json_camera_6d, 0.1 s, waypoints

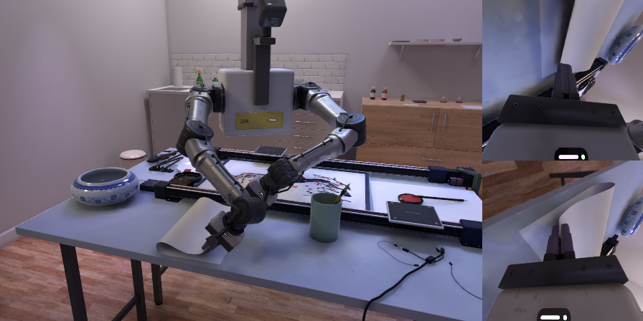R -93 244 981, -65 64 42, -70 -71 -1, 2. L 16 150 1126, -65 63 41, -70 -72 0, 0. Base. Camera 1333, 0 -95 -31
{"right": {"position": [-0.093, 0.244, 0.981], "rotation": [-0.292, 0.298, -0.909, -0.702, -0.712, -0.008], "gripper": 0.002}, "left": {"position": [0.016, 0.150, 1.126], "rotation": [-0.292, 0.289, -0.912, -0.697, -0.717, -0.004], "gripper": 0.000}, "base": [0.000, 0.000, 0.000]}

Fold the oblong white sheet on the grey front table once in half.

{"right": {"position": [-0.086, 0.249, 0.980], "rotation": [-0.290, 0.297, -0.910, -0.702, -0.713, -0.009], "gripper": 0.000}, "left": {"position": [0.015, 0.142, 1.125], "rotation": [-0.294, 0.290, -0.911, -0.697, -0.717, -0.004], "gripper": 0.000}, "base": [0.000, 0.000, 0.000]}
